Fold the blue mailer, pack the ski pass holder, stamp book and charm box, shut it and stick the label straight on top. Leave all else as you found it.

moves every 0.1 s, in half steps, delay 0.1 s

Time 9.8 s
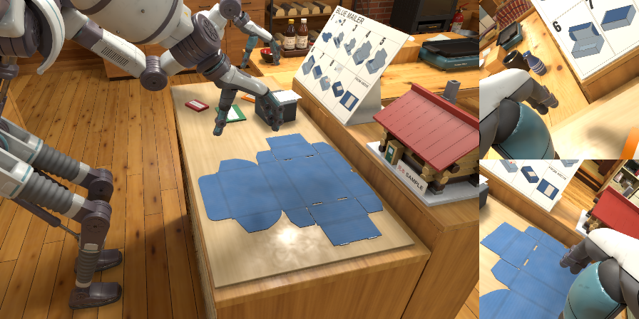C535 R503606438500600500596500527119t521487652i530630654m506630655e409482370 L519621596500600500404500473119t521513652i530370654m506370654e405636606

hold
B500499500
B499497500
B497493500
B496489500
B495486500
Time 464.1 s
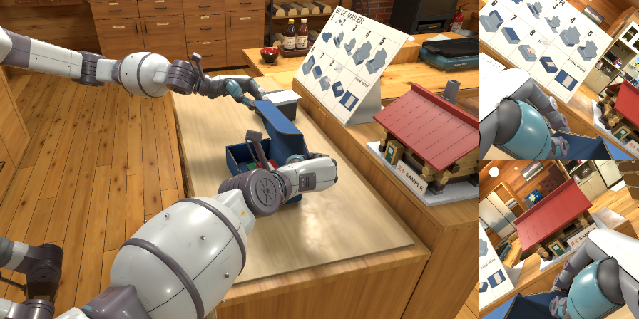C535 R537613410513538591599500486000t521549652i529565653m506570654e435593273 L514613476568538437432500426000t521451652i532435654m506429654e362613549

R490502503502520499500 L496502493500480500500e510530476
R488504502500520500500 L493502492500480500500e511532474
R489502503500520500500 L493502490500480500500e510532472
R487502504500520500500 L492502488500480500500e514532471
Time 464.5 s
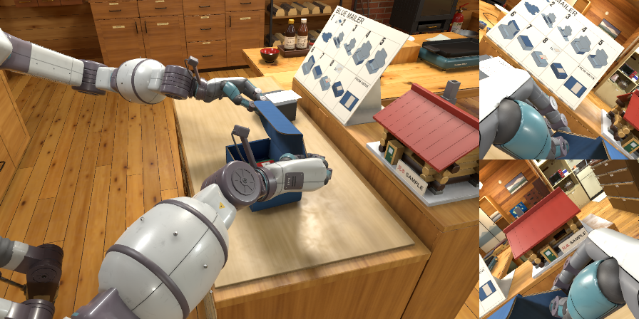C535 R536614410526538589596500472000t521549652i529565653m506571654e432602275 L513613476576537447443500418000t521451652i532435654m506429654e364619545

R487502506500520500500 L494502487500480500500
R487502506500520500500 L493502485500480500500t504475489m501510495
R487502506500520500500 L493502485500480500500
R486502508500520500500 L493504483500480500500
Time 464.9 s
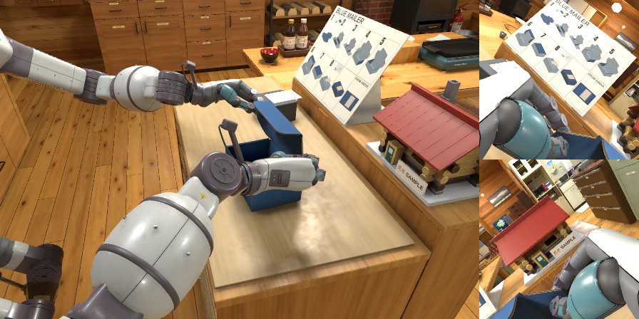C535 R534614410538538584591500459000t521550652i529566653m506571654e430610278 L511613474583537459455500410000t521450652i532435654m506429654e366626539

R484504509500520500500 L495504483500480500500
R486502508500518500500 L497502482501482502500e526520467
R490502509500514500500 L497502484501488502500
R494500508500508500500t504522491i500484493m500490495 L500500487500492500500
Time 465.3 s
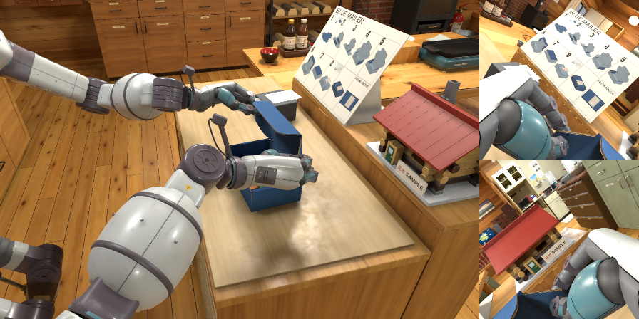C535 R532614410548538579585500448000t521550651i529566653m506570654e429616283 L510613472587537469467500406000t521450652i532435654m506429654e370630533

L502502491
hold
hold
hold
R495502506501502502500 L498500492501498502500
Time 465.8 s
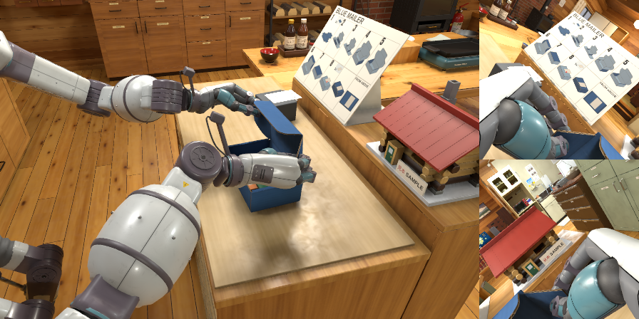C535 R532614411550538578584500446000t521550652i528566653m506570653e430616284 L510614472588537471469499405000t522450652i533434654m506430654e371631531

R492502507501504502500 L497500489501496502500
R488502508500508500500 L496500487502494499500t505476490i496518491
R486502508500510500500 L495500483502492499500
R486502510500510500500 L496500480500490500500
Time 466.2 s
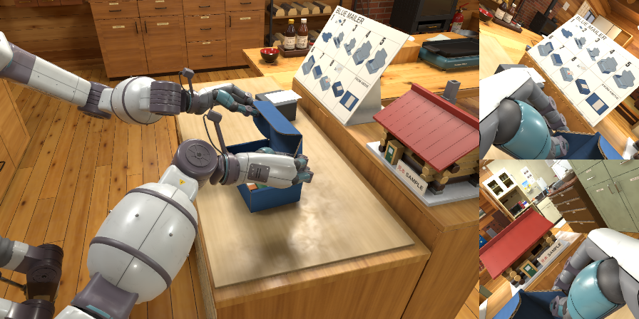C535 R530614411553537576582500443000t521550652i528566653m506569653e429618285 L509613471589537475473500404000t520450652i528434654m506430654e372632529

R488500514500508500500 L499502482501490502500i502518493
R489500518500508500500 L501504481501492502500
R489500520500508500500 L501504481501494502500e518506482
R489500520500506500500 L501504481500496500500e518504482
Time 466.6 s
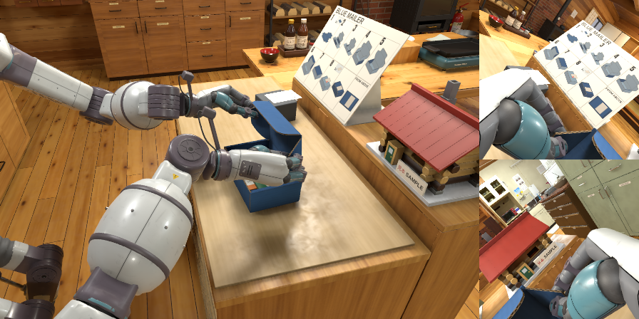C535 R528614412558537572578500437000t521550652i528567654m506568653e429622289 L508613468591537481480500402000t520450652i526433654m506431653e375635524

R489500520498504501500t503523491i501482492m501494497 L502504480500496500500i502519492m500506497e518504482
R492500521 L507504481501498502500
R494500523500502500500 L509504481501498502500
R496500520t502524490i501482493m500496498 L507504483i503518492m500505498
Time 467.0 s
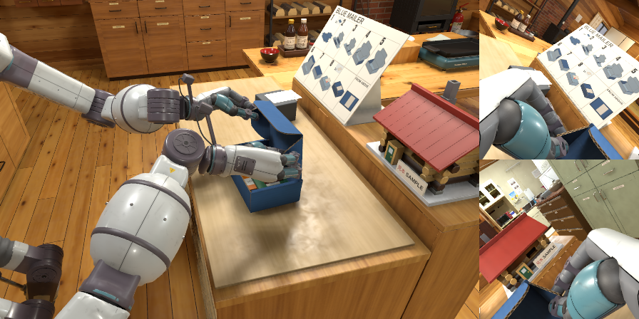C535 R527614415561537570575500434000t522549652i528568654m507567652e430625293 L508613466592537485484500401000t520451652i526433654m506433653e378636521

R497500518 L506506486
hold
Lt504474489m500503499
hold
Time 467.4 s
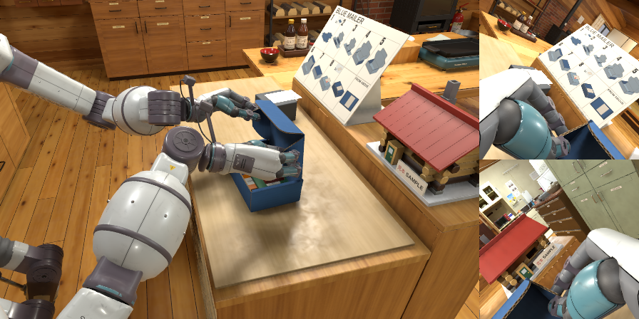C535 R527614416563537569574500433000t522549652i529568654m506567652e431626296 L509613465592537486485500401000t523451653i529432654m506434652e379637519

L506502492
R495502512t500518493i500486494m500497499 L505502490t502480492i500515494m500502499
R489502514t500506498i500495499m500499500 L500502487t500493498i500505499m500501500
R483500513501494502500t500499500i500501500m500501500 L495502483501506502500t500501500i499500500m500499500
R479500515 L492502480i500499500
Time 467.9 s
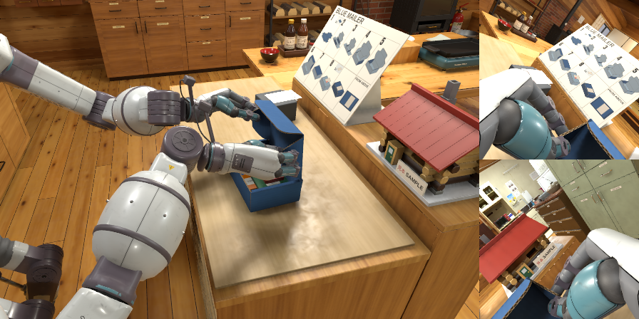C535 R526614416562537569574500433001t523548653i528570655m506568653e430627296 L508613464592537486485500401000t523452653i529431655m506433653e380637518

R481500512498494501500i500499499m500500499e500492492 L493502477500506500500t500500499m500499499
R486498510498492501500t500500499i500498499m500500499e502490491 L499502482500506500500t500500499i500501499
R493498512500492500500t500499499i500499499m500502499e503494495 L504500486500508500500t500501500i500501499m500498500
R496500514t499494500i501503499m500508501e504498499 L505502488t499506500i500498499m500492501
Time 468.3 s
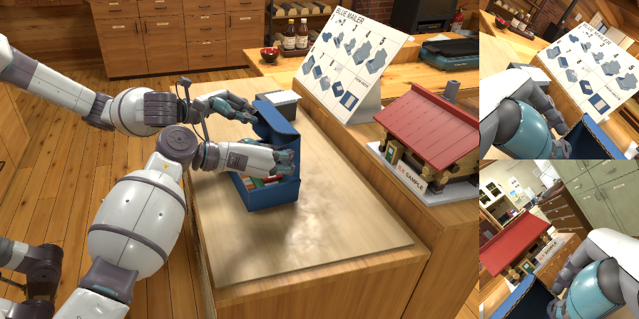C535 R523614418560538571576500436008t523544653i528575655m506570652e430626295 L507613461591537483482500402007t523456653i529425655m505431653e379637518

R498498513500494500500t499492500i501504498m500511501e504496501 L505502490500506500500t498508499i501496498m500489501
R500500513500492500500t498492501i502503499m500507502 L505500490500508500500t498508499i501497498m500493501
R501500510t499497500i502501499m500502501 L505500490500508500500t499503500i501498498
R499500511500494500500i502498499 L505500490500508500500i501501499m500500501
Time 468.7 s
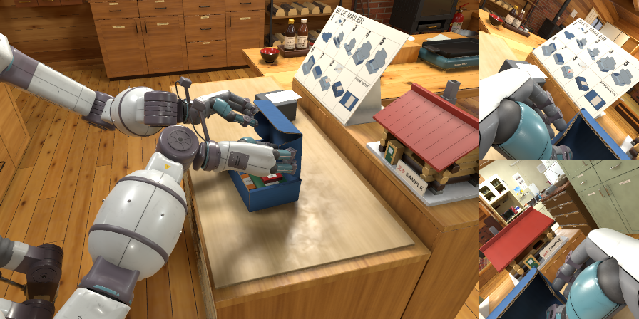C535 R522614420557538573579500438023t521537653i529582655m506579654e431625295 L508613460591537480478500402023t522463652i530418654m505422654e379637518

R499498511500492500500t500501500i501496499 L507500489i501504500
Ri500494499 L506498492500504500500i500506499
Ri500493499 Li500507499
Ri500493499 L501500498i500507499
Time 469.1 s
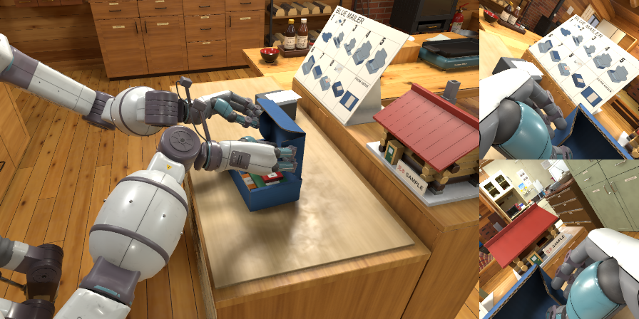C535 R522614421555538575580500441022t521537653i531581654m506578654e431625294 L509613458590537478476500403022t522463653i530419654m505422654e379637519

Ri500494499
Ri499495499 Li500505500
hold
Li499503500
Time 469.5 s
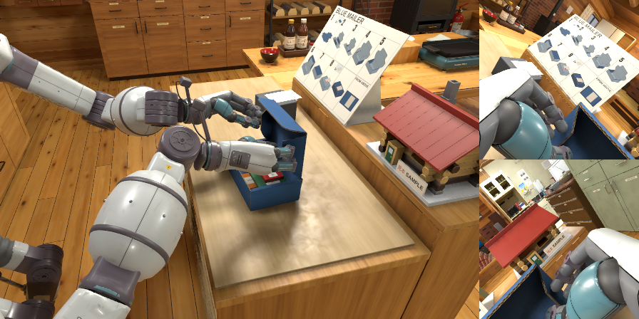C535 R522614421555538575581500441020t521537653i530578654m506578654e431625294 L509613458590537477476500403020t522463653i530423654m505422654e379637519

Ri500497500
Li499501499
hold
Ri500498500
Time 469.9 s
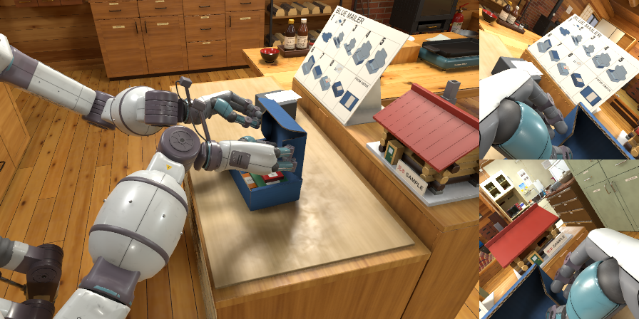C535 R522614421555538575581500441020t521537653i530577654m506578654e431625294 L509613458590537477475500403020t522463653i529424654m505422654e379637519

Li501500500
hold
Ri499499499
Li500500501
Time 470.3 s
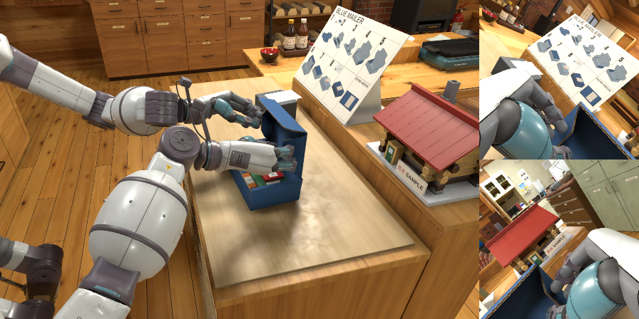C535 R522614421555538575581500441020t521537653i530577655m506578654e431625294 L509613458590537477475500403020t522463653i530423654m505422654e379637519

hold
Ri500499500
hold
Ri501499500 Li500500499
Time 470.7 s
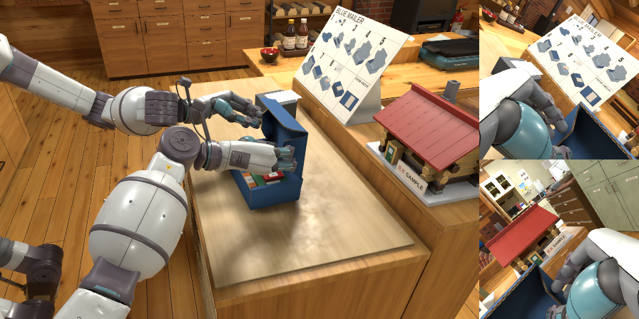C535 R522614421555538575581500441020t521537653i529578654m506578654e431625294 L509613458590537477475500403021t522463653i530422655m505422654e379637519

hold
hold
hold
Ri500499499 Li499502500
hold
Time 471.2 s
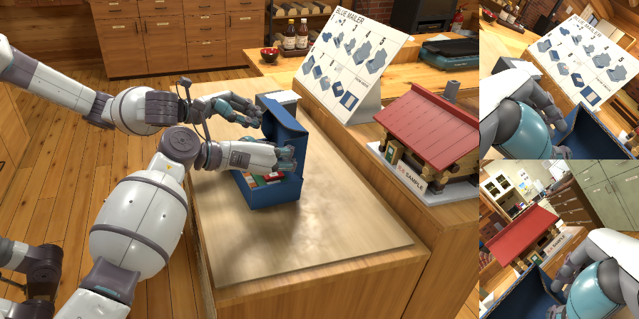C535 R522614421555538575581500441020t521537653i530578655m506578654e431625294 L509613458590537477475500403021t522463653i530421655m505422654e379637519

hold
Ri500499500
hold
Li501501499
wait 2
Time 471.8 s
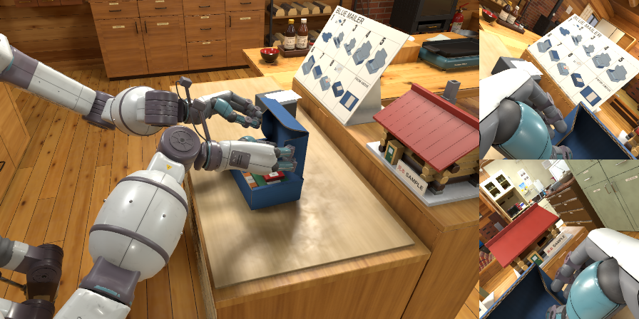C535 R522614421555538575581500441021t521537653i530579655m506578654e431625294 L509613458590537477475500403021t522463653i530422654m505422654e379637519

hold
hold
hold
hold
Li500502500
hold
hold
hold
hold
Ri500498500
Li500501500
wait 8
Ri499498499
hold
hold
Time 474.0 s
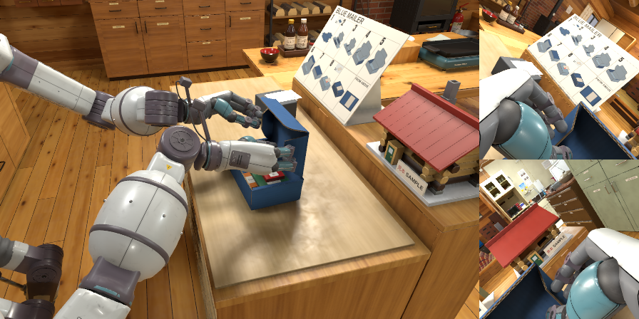C535 R522614421555538575581500441020t521537653i529578655m506578654e431625294 L509613458590537477475500403021t522463653i530422655m505422654e379637519

Ri500499500 Li499502500
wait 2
Ri501499500
hold
Li501501499
Ri500499499
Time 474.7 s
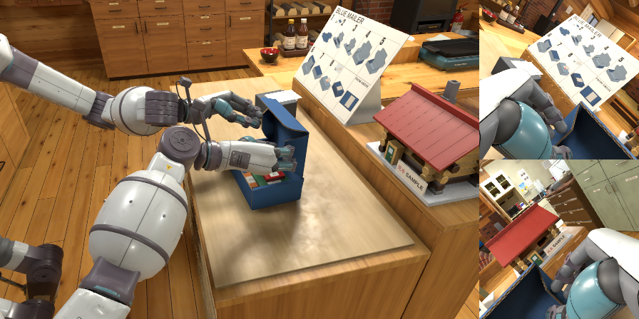C535 R522614421555538575581500441021t521537653i530578655m506578654e431625294 L509613458590537477475500403021t522463653i529422655m505422654e379637519

R503500495t500497500i500503499m500503500 L499500504501502502500t500503500i501497499m500497500
R505500488500498500500 L495500512i500496499e491490519
R507500481i500504500 L493498519500504500500i500496500
R506500479500496500500 L491500519i500497500
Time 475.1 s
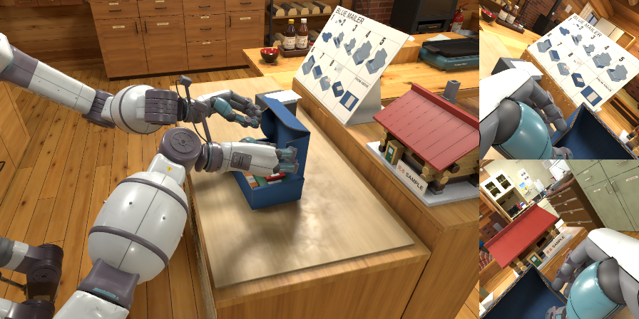C535 R523614419554538575581500441026t521535653i530581654m506581654e430624292 L508613460589538476474500403026t521465653i530419654m505419655e378635522

R505500482500494500500 L491500519500504500500
R507500481500494500500 L493500519500506500500
R507500483500494500500e496480474 L496502520500508500500i500500501
R510502484500492500500e498478471 L497504518500508500500
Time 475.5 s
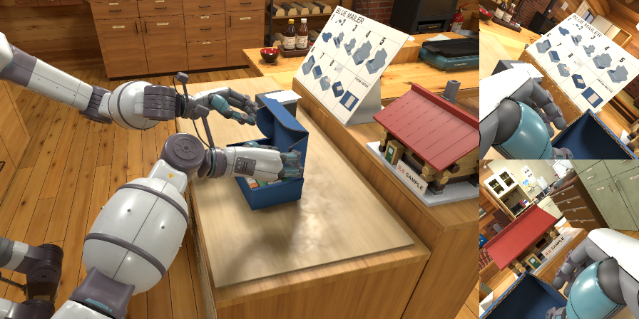C535 R524614416551538577583500444027t521534653i530583654m506581654e429622288 L507613463589538473471500404027t521465653i530417654m505419655e375635525

R510502484500492500500i500499500e496480474 L498502520500508500500
R508502485500492500500e495482476 L495502518500508500500i500501500
R505498482498490501500 L491496519501510502500
R499494477494486502500 L484494517502514506500e475468543
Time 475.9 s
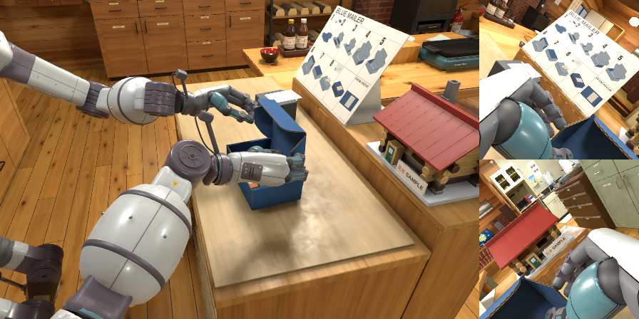C535 R526614413547538580586500449027t521534653i530582654m506581654e428617283 L506614467587538468465500406027t521466653i530417655m505419655e370632530

R496490472491480505500 L481486520505520509500e472452559
R495488468487472506500 L478486523505528511500e464438569
R500488471487468506500 L481486527506532513500
R507484475487468504500 L491486526508532512500
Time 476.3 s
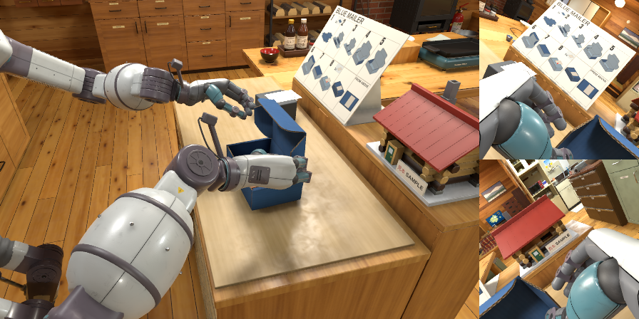C535 R524612407533545583593500463027t521534653i530582654m506581654e428606273 L501612471578544456451500413027t521466653i530418655m505419655e364624541

R513488481484466503500 L503490524510534512500
R521490485484466503500 L511492524512534511500
R524492489486466502500 L514492525512534511500
R527494492485466500500 L516492525510534512500e498426540
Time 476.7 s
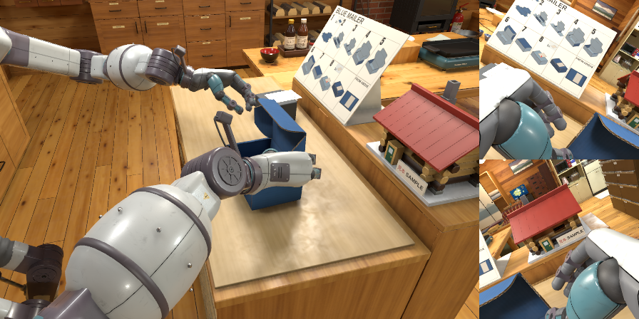C535 R526611404512554583599499486027t521534653i530582654m506581654e430591266 L502610475563554444432502427027t521466653i530418655m505419655e360610552

R529494493485468500500 L520494523509534510500e504426534
R530492497485468500500 L523494522511534509500
R530494502485468500500 L522496516511532509500
R528496504485466500500e538470530 L520496511511532509500
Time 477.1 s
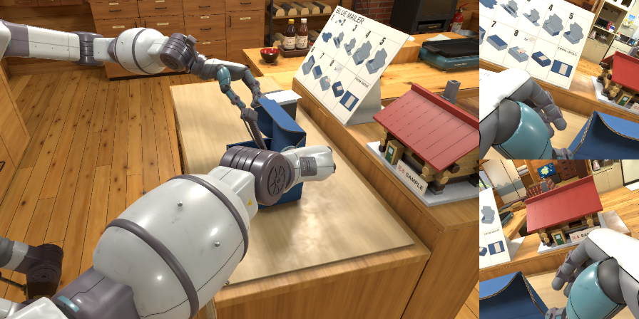C535 R531610403493562578600498510027t521534653i530582654m506581654e435579267 L505609479544562435417501445027t521466653i530418655m505419655e361596559

R523496508485468500500 L521496506511532509500
R519494509484468496500 L523494506514532506500
R518496511485468492500 L522496504516532504500
R518496511486468489500 L521496502515532502500
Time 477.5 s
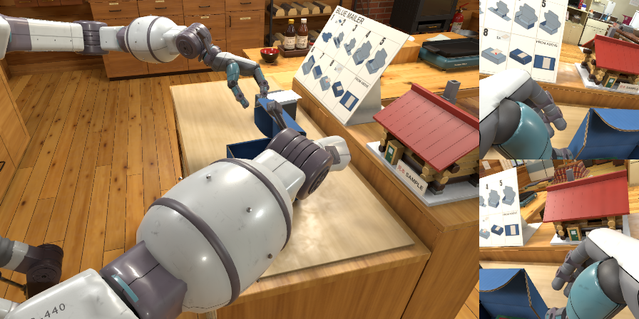C535 R535609404477570568595499533027t521534653i530582654m506581654e443575274 L508609480525570434406501465027t521466653i530418655m505419655e367586560

R517498514487468491500 L521496500515532502500
R515498514485468492500 L522496498517532501500
R513498517485468492500 L523496493517532501500
R512496519487470491500 L520498492516532504500e550484479
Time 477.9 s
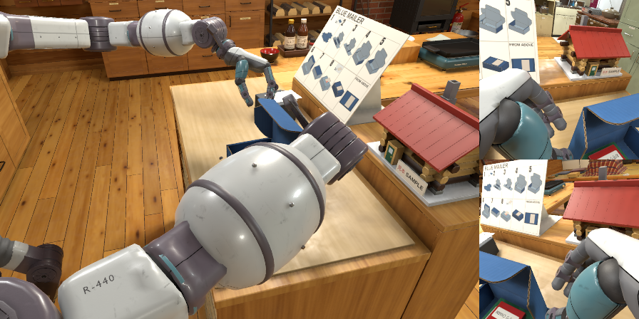C535 R538609406468578554584498554027t521534653i530582654m506581654e450577283 L512609480510578438401503488027t521466653i530418655m505419655e375583558

R513496523487470491500 L522498491516532504500e553484476
R512496526485468492500 L524496489517532501500e555486473
R509498522487472491500e533484553 L522496489515526502500
R507498517490480495500 L516496491511520501500
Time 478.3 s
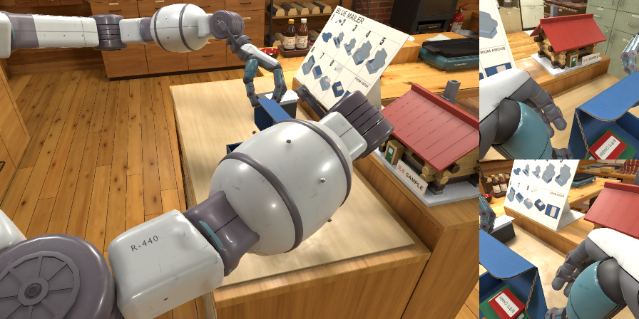C535 R540609410462584538570499572027t521534653i530582654m506581654e457576295 L516608478495585447401501511027t521466653i530418655m505419655e386580553

R504498507494488495500 L508498493506512500500
R499500504
hold
hold
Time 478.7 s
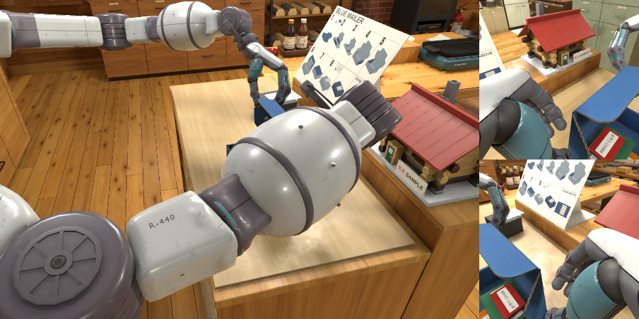C535 R541609412462587532564500577027t521534653i530582654m506581654e460574301 L517608477491587451402500519027t521466653i530418655m505419655e391579550

R501500502 L502500499
R499502511 L507502494
R498502521500502500500 L511502486
R497502526 L514502483
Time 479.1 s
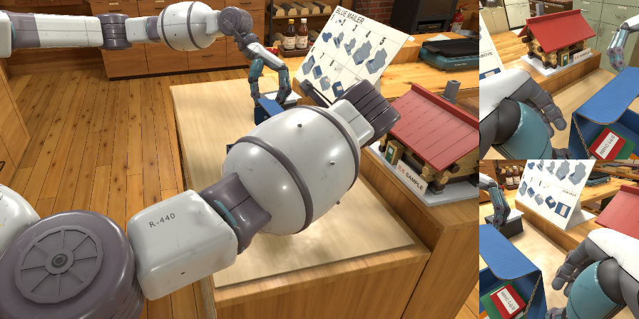C535 R541609413462587532564500577027t521534653i530582654m506581654e461574301 L518608476491586451402500518027t521466653i530418655m505419655e392579549

R497502526 L514502485500502500500
R497502524 L514502483
R494502523 L512502484
R493502517 L506500486
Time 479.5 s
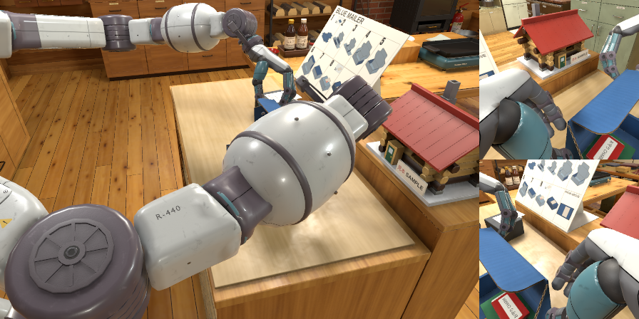C535 R540609419462587533565500576027t521534653i530582654m506581654e462575304 L521609472490586451402500519027t521466653i530418655m505419655e396579546

R491502511 L500500487
R490502507 L496500487
R488500508501502498500 L493502485501500498500
R486500508503502495500 L493502485503500495500
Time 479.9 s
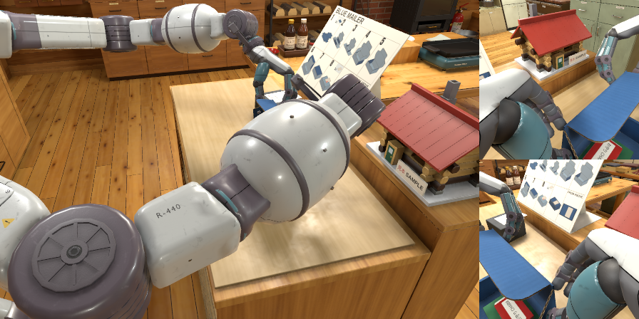C535 R538610421462587533565500576027t521534653i530582654m506581654e462575304 L521609470490587451402500519027t521466653i530418655m505419655e396579546

R483500507502500493500e492498481 L491502484502500491500
R482500501503500491500t501501500e491498476 L488502487503500489500
R482502497504500486500t502501500 L484502490504500486500
R484502494506500484500 L483502493506500486500
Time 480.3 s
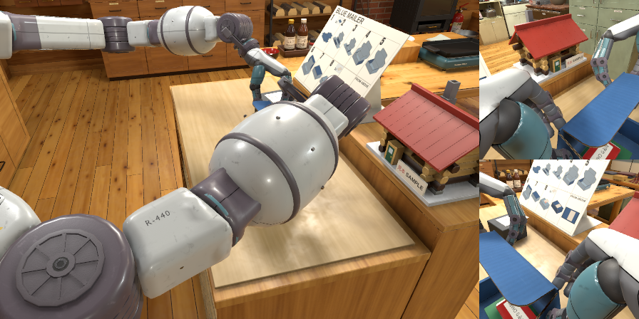C535 R535610422468588535565494576028t520533653i530582654m506581654e460575300 L519609468496588453402506520028t521466653i530418655m505419655e394580547

R482502495506500484500 L483502491506500484500t501499501
R484504494506500486500 L483504493504500484500
R484506496506500486500t502502500 L484504494504500484500e475502516
R484504496506500486500 L486506494504500484500t502499500
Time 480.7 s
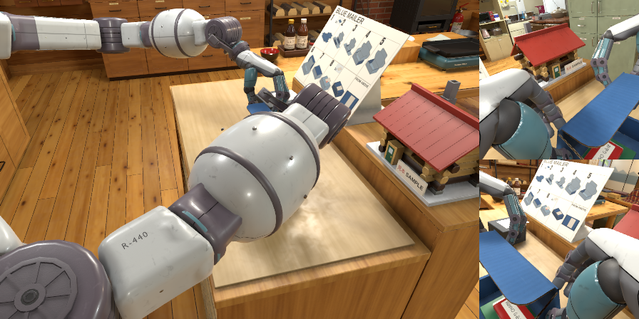C535 R532611420478590538564484575028t521534653i530582654m506581654e456577294 L516610466506590456403517520028t520466654i530418655m505419655e389582550

R484504496506500484500 L486506494506500484500
R484506494506500484500t502501499 L486508494506500484500
R484504494506500486500 L484506494504500486500
Rt502501500 L488506495502500491500
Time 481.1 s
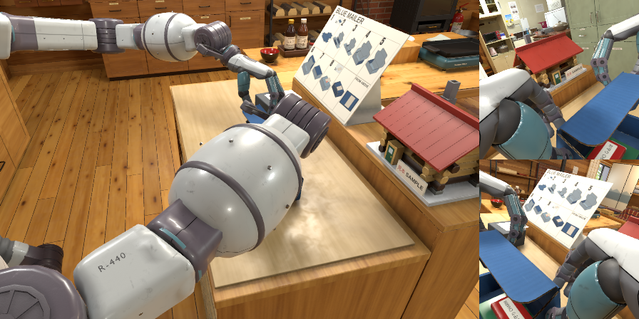C535 R529611419490590542561472574026t521535653i530582654m506581654e451579286 L513611465518590460406528521027t521466654i530418655m505419655e383583554

R496502501t502500500
R501502502502500499500 L502502499t502500499
Rt502500500
R500502500500500500500
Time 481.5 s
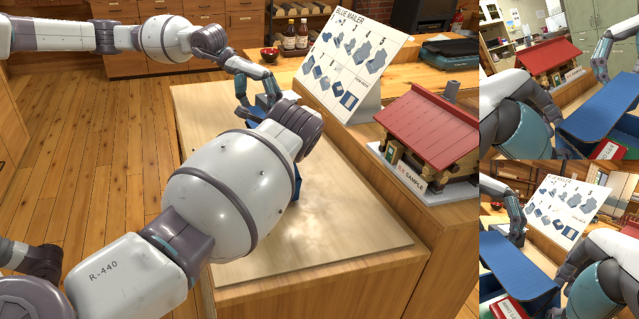C535 R529611419491590543561471574027t522535653i530582654m506581654e451580286 L513611465519590460407529521027t522466653i530418655m505419655e382584554

Rt501500501
R496502499501500496500 L496502499503500495500
R491504498503500491500 L489504499503500491500
R484508496504500486500 L484506496504500486500
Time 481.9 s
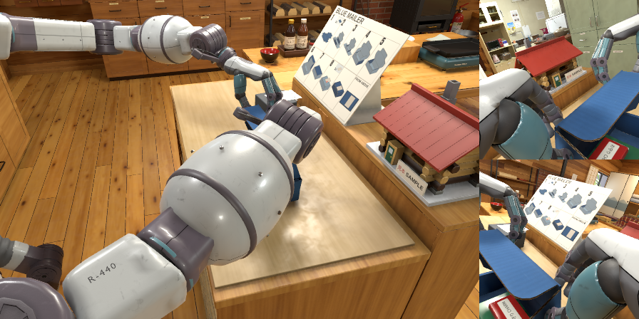C535 R528612419493590543560469574027t522534654i530582654m506581654e450580285 L512612465521590461407531522027t522466653i530418655m505419655e382584554

R482508495506500484500e479502473 L481506493506500484500
R481510493507500483500 L481508493505500482500t501499501
R482508495507500481500 L483510493505500482500
R482512495507500481500 L484512494505500482500t500499501i500501500
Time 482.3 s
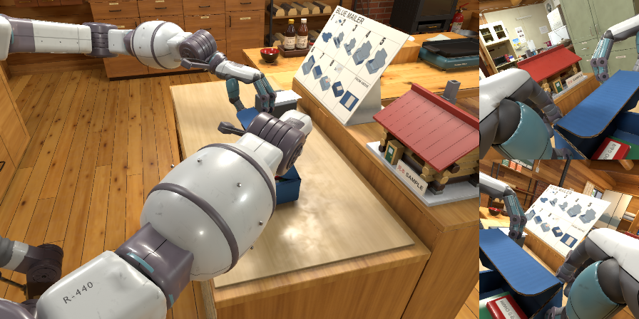C535 R525613418503588547556459572027t522534654i530582654m506581654e446581280 L509613464532588465412541523027t522466653i530418655m505419655e377587556

R484512496507500481500t500500499 L484514496507500481500
R484512494507500481500 L484516494507500481500
R484512494507500481500 L486516494507500481500e475532499
R486512494507500481500 L486516494505500482500e474534497
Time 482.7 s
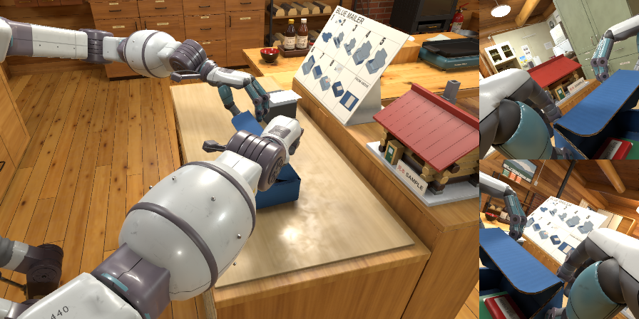C535 R522615417516585551549449570027t522534653i530582654m506581654e442583275 L506615463543585469418551525027t522466654i530418655m505419655e371593556

R488512493507500483500i500501500 L486514494505500482500t500500499e473540493
R486512496507500483500t500504500i500499500m500499500 L488516493507500481500i500502499e472544492
R486516496507500481500t501507499i500496499m500498499 L488518493506500479500e471548488
R486518496507500481500t501510498i500494499m500497499 L488518495506500479500e471550486
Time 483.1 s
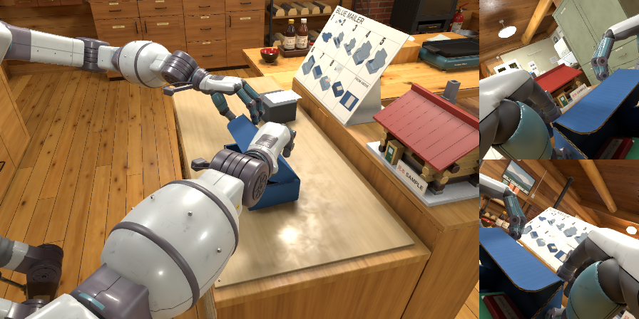C535 R520617416526579555542439568026t521535653i530582654m506581654e437586272 L504617462554579472426561528028t521466653i530418655m505419655e366600555

R487518498507500481500t501507498i500495499m500498499 L488518495505498482500e470550484
R487518498505500482500t501504499i500497499m500499500 L489520497505498482500e470552482
R487518498505500482500t501500501i500498500 L489520497507500481500e469554480
R491516498504500486500t500498501i500499500m500501501 L491518498506500486500e473546481
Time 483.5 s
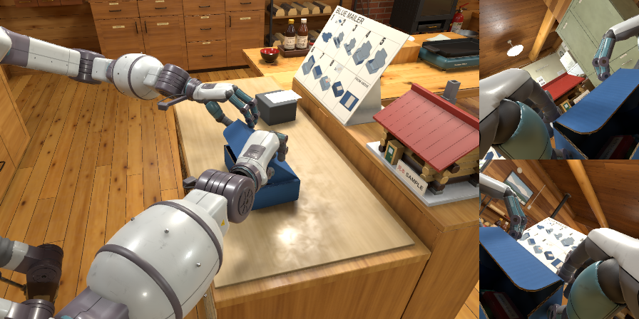C535 R517620415537573558533432565020t521539652i530580654m506579653e432592270 L501620462565572476434569530028t521466653i530418654m505419655e359610553

R496512499503500491500t500498501i500500501 L496512499503500489500e483534484
R498506501503500495500t501498500 L500506500
Rt501498500m500501500
Rt501498500i500500499 Lt501499500i500501500
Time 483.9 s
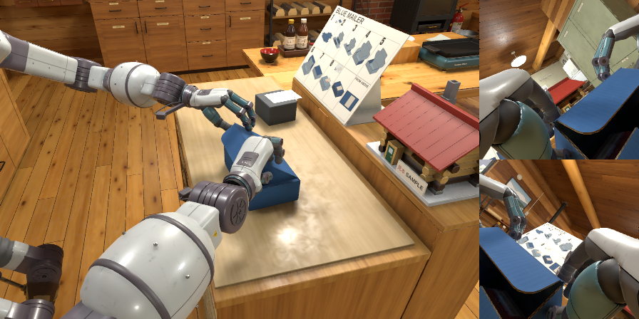C535 R516621415541569560529428563023t521537653i530580655m506580654e429598269 L500622461569568477439573531027t521466653i530418654m505419655e355617550

hold
Ri500501500
hold
R500504500501500496500t501500500 L499504498501500498500t501498501
R498510499503500491500 L497510497503500491500i500501501
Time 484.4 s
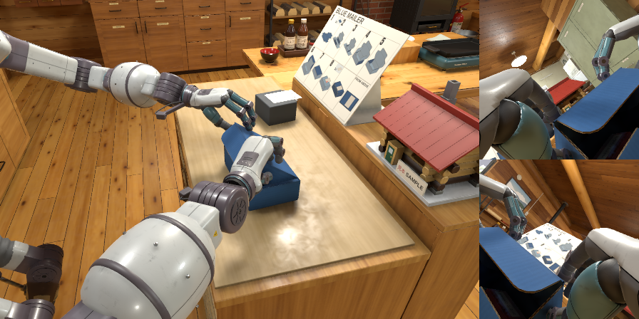C535 R516621415541569560528428563025t520536653i530582655m506580654e429598269 L501622462569568477439573531027t521466653i530418654m505419655e355617550

R493514498505500488500 L493514496504500486500
R491516498504500486500 L493516496506500486500
R493512498505502488500 L495510497505500488500
R498508499502502493500 L498506501t500500499i500501499
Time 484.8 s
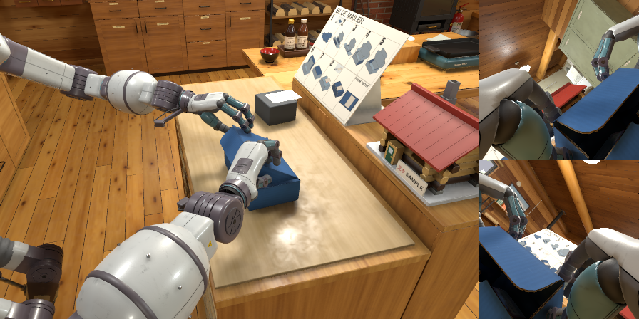C535 R515624415547563562522424561025t520536653i530582655m506580654e426603269 L499624461575563479446577534027t522465654i530418655m505419655e352623547

Rt501499501 L500504500
hold
hold
Rt501500500
R500498500
